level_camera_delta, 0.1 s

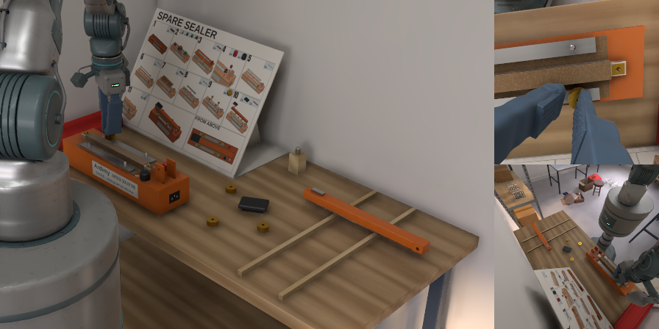R -274 796 1649, 0 100 0, -40 0 92, 14. Base. Camera 895, 2 47 88, 100 -4 0

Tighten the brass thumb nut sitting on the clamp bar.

R502499501500450500500 B500500500
